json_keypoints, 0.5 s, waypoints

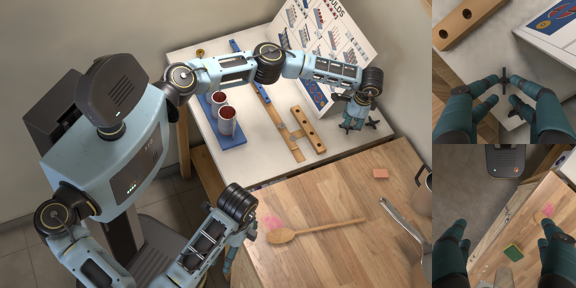R 411 -17 251, 0 0 -100, 0 100 0, 112, tips 19 -66 131, 19 66 131, -19 66 131, -19 -66 131. L 467 611 49, -9 3 -100, -35 93 6, 16, tips 18 16 131, 19 -16 131, -19 -16 131, -19 16 131. Base. Camera 654 -485 1550, -28 45 -85, 84 54 0
{"right": {"points": [411.4, -16.9, 371.4, 411.3, -83.1, 251.6, 411.2, 48.6, 251.2], "thumb": [18.6, -65.8, 131.2], "index": [18.6, 65.7, 131.2], "middle": [-18.6, 65.7, 131.2], "ring": [-18.6, -65.7, 131.2]}, "left": {"points": [477.5, 607.6, 168.4, 460.4, 628.2, 50.0, 473.2, 594.5, 47.9], "thumb": [18.4, 16.2, 131.4], "index": [18.6, -16.1, 131.2], "middle": [-18.6, -16.3, 131.0], "ring": [-18.6, 15.7, 131.3]}, "base": [0.0, 0.0, 0.000]}

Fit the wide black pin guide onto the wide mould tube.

{"right": {"points": [411.0, -17.4, 371.4, 411.0, -83.5, 251.5, 410.9, 48.2, 251.3]}, "left": {"points": [475.6, 608.5, 135.9, 459.4, 629.8, 17.6, 472.2, 596.1, 15.3], "thumb": [18.4, 16.3, 131.5], "index": [18.6, -16.3, 131.2], "middle": [-18.6, -16.4, 131.8], "ring": [-18.6, 16.4, 131.5]}}
